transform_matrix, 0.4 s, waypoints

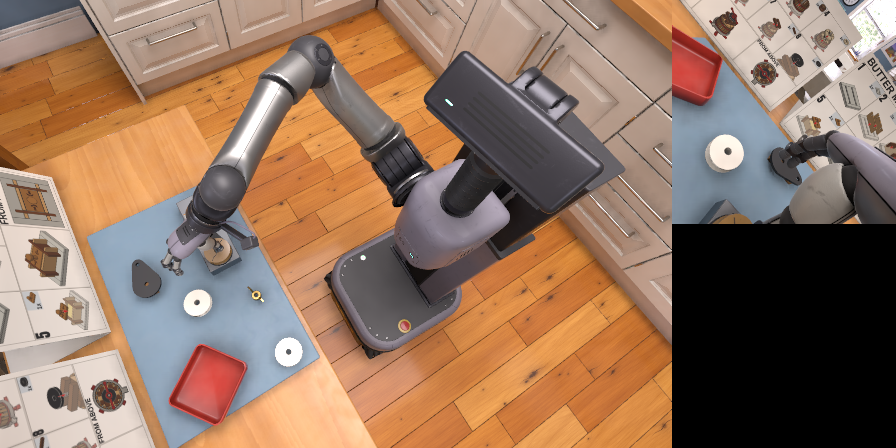R 533 -157 929, 1 0 -100, 100 4 1, 72, tips 13 -3 105, 20 81 105, 5 82 105, -8 33 56. Base. Camera 442 142 1640, -23 -31 -92, -87 49 6
matrix: -0.037 0.999 0.006 0.533 0.999 0.037 -0.001 -0.157 -0.001 0.006 -1.000 0.929; gripper: 0.072; thumb: 0.013 -0.003 0.105; index: 0.020 0.081 0.105; middle: 0.005 0.082 0.105; ring: -0.008 0.033 0.056
base: 0.000 0.000 0.000

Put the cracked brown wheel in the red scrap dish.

matrix: -0.037 0.999 0.001 0.501 0.999 0.037 -0.002 -0.182 -0.003 0.001 -1.000 0.922; index: 0.019 0.081 0.105; ring: -0.008 0.034 0.055
